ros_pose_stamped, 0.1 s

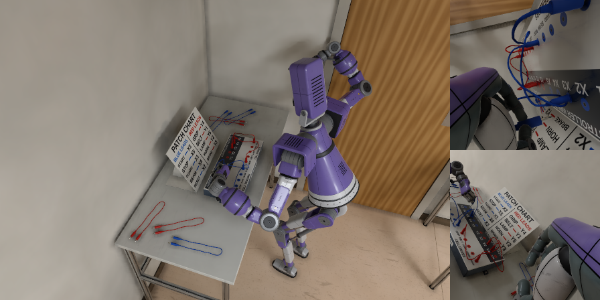R 291 -377 419, 16 21 -96, 58 77 27, 10, tips 17 29 106, 18 65 108, 6 43 74, -10 40 66. L 444 297 138, 86 -28 -41, 31 95 0, 0, tips 18 -35 106, 19 -56 108, 6 -45 63, -10 -42 56. Base. Camera -306 1232 1466, 42 -57 -70, -81 -59 -1
right_pose: {position: {x: 0.2911, y: -0.3770, z: 0.4192}, orientation: {x: 0.316, y: 0.939, z: 0.127, w: 0.044}}
right_gripper: {position: 0.0101}
right_thumb: {thumb_x: 0.0175, thumb_y: 0.0291, thumb_z: 0.1060}
right_index: {index_x: 0.0177, index_y: 0.0652, index_z: 0.1081}
right_middle: {middle_x: 0.0059, middle_y: 0.0432, middle_z: 0.0742}
right_ring: {ring_x: -0.0098, ring_y: 0.0403, ring_z: 0.0659}
left_pose: {position: {x: 0.4435, y: 0.2967, z: 0.1383}, orientation: {x: 0.133, y: 0.830, z: -0.086, w: 0.534}}
left_gripper: {position: 0.0005}
left_thumb: {thumb_x: 0.0179, thumb_y: -0.0348, thumb_z: 0.1062}
left_index: {index_x: 0.0185, index_y: -0.0558, index_z: 0.1080}
left_middle: {middle_x: 0.0061, middle_y: -0.0448, middle_z: 0.0628}
left_ring: {ring_x: -0.0101, ring_y: -0.0425, ring_z: 0.0558}
base: {forward: 0.0000, left: 0.0000, turn_left: 0.000}

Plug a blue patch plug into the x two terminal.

right_gripper: {position: 0.0107}
right_thumb: {thumb_x: 0.0175, thumb_y: 0.0290, thumb_z: 0.1060}
right_index: {index_x: 0.0174, index_y: 0.0658, index_z: 0.1079}
right_middle: {middle_x: 0.0058, middle_y: 0.0435, middle_z: 0.0737}
right_ring: {ring_x: -0.0099, ring_y: 0.0406, ring_z: 0.0652}
left_pose: {position: {x: 0.4419, y: 0.2978, z: 0.1283}, orientation: {x: 0.133, y: 0.831, z: -0.086, w: 0.534}}
left_gripper: {position: 0.0002}
left_thumb: {thumb_x: 0.0184, thumb_y: -0.0436, thumb_z: 0.1020}
left_index: {index_x: 0.0200, index_y: -0.0480, index_z: 0.1032}
left_middle: {middle_x: 0.0061, middle_y: -0.0448, middle_z: 0.0627}
left_ring: {ring_x: -0.0101, ring_y: -0.0420, ring_z: 0.0560}
base: {forward: 0.0001, left: -0.0001, turn_left: 0.000}
